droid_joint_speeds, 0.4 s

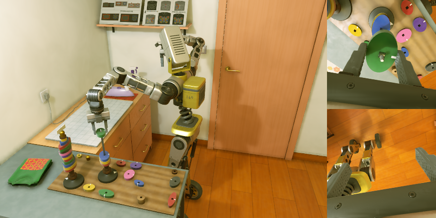R joints 1 118 36 120 -47 103 -136, 273 -297 1256, 0 0 -100, 0 -100 0, 110. L joints 118 18 85 85 63 90 -151, 246 612 1162, 1 -1 -100, -74 -68 0, 49. Torso joints 481. Base. Camera -535 1504 1894, 37 -80 -47, -91 -41 -2

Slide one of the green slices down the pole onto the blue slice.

[0.00, 0.00, 0.00, 0.00, 0.00, 0.00, 0.00, 0.00, 0.27, 0.52, 0.25, -0.29, 0.08, 0.32, -0.07, 0.57, 0.000, 0.000, 0.000, 0.000]
